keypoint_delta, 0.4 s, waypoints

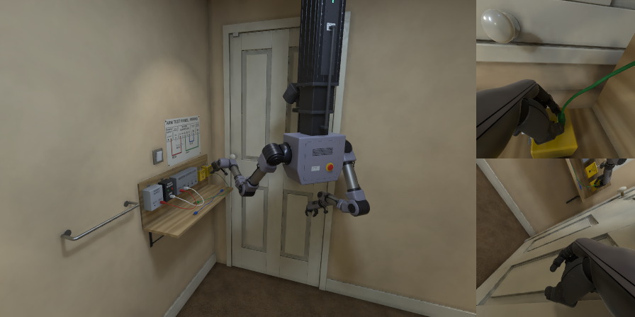R 538 855 1718, 6 90 42, -93 -11 36, 15, tips 14 25 124, 22 67 126, 5 43 74, -11 40 66, -27 38 59. L -212 577 1917, -72 61 32, -28 17 -95, 3, tips 14 -33 124, 21 -57 126, 5 -45 62, -12 -43 56, -28 -40 51. Base. Camera 1532, 0 24 97, 100 0 0

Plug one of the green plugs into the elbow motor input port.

R499500500497500502505501499t500500500i500501500m500500500r500500500l500500500 L499497501498501495501499504t500502499i500499500m500500500r500500500l500500500 B500500500
